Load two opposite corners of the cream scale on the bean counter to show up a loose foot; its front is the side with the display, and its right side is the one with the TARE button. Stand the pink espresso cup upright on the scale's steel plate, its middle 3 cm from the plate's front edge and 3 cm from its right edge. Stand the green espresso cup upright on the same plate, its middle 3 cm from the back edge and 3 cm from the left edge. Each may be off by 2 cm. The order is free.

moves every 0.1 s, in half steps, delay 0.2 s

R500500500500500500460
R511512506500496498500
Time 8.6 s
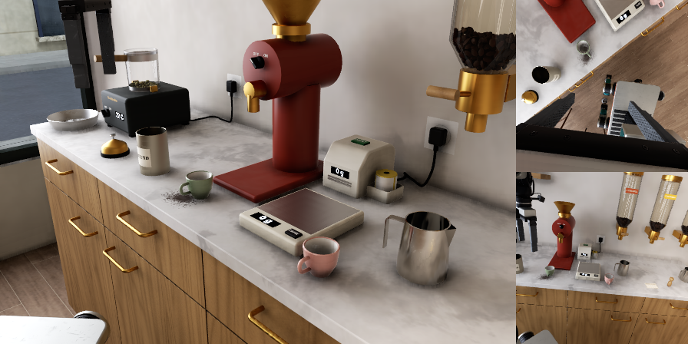C522 R421546483500600500492500400128e363449422

R527534516501488496500
R549560526503478493500
R567582538504468489500
R578594542504462487500
R582598545506456485500
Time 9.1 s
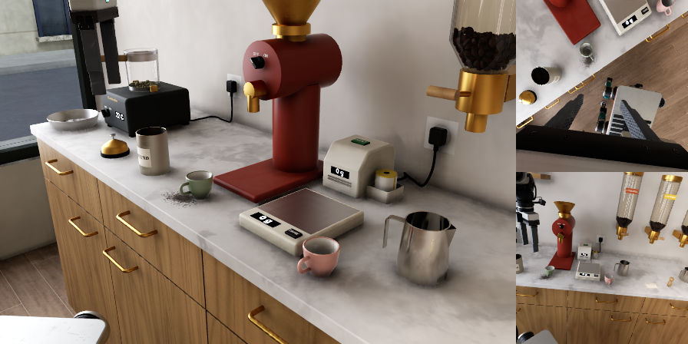C522 R427555487503600501503501400088e370450426

R583598547506454485500
R581598545505454483500
R579598546505454483500
R579598546505454483500
R579602546506456485500
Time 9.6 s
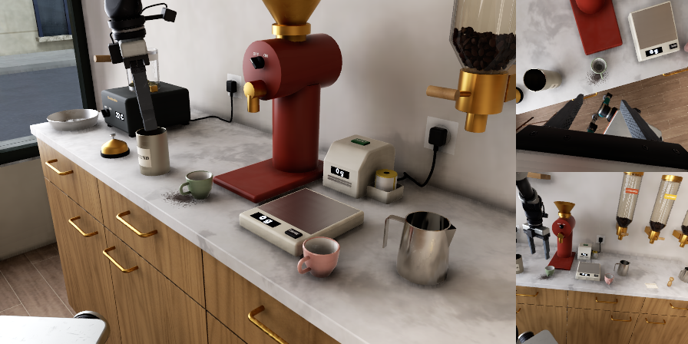C522 R444575497512599507535502406088e388457435

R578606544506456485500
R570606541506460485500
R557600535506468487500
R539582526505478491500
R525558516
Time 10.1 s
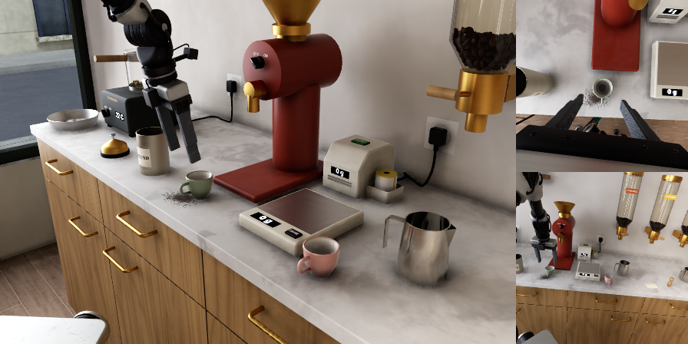C522 R459597506518597515561501421088e405470444

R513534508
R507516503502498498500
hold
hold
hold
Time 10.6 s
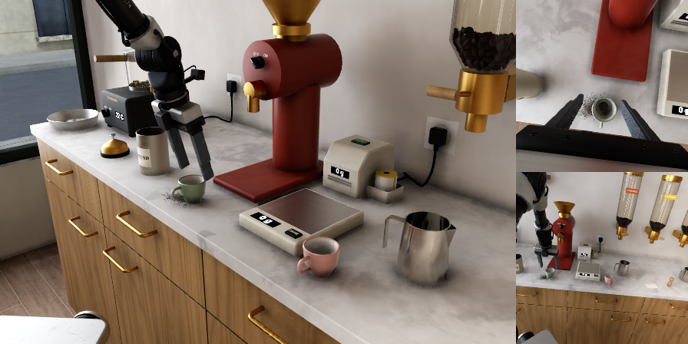C522 R462605508519597517566500425088e409475447

R494500487500502500500
R486500474
R483500470500504500500
R486500474
hold
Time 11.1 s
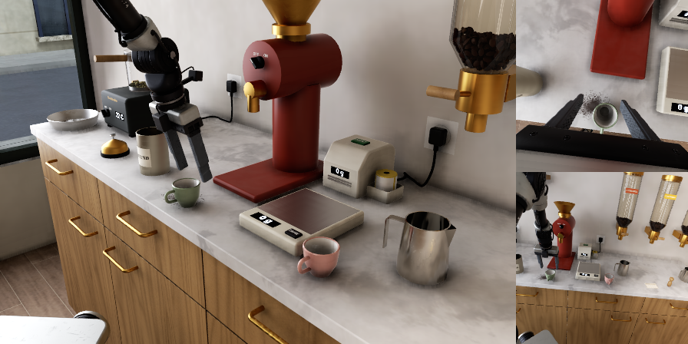C522 R461605505520597517565500424088e408473445

hold
hold
R500500500
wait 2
R489506482
R480516465498500500500
R487540468
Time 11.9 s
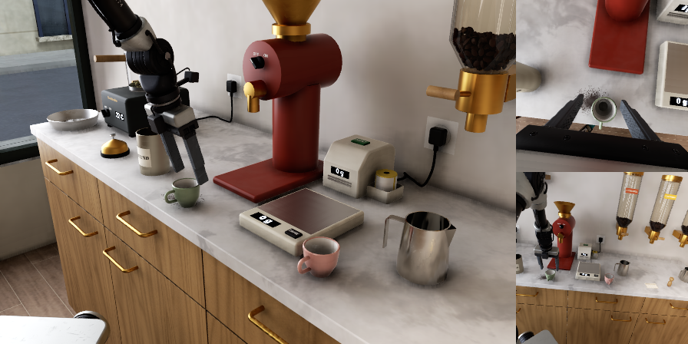C522 R460605503520597517564500423088e407472445

R498560486
R506562501
R509546505
hold
R502510502
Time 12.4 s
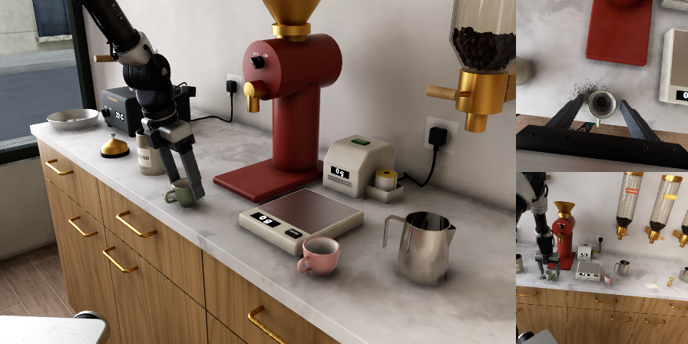C522 R458615499519597516564500423088e410476448

hold
R500500500500500500469
R500500500
hold
hold
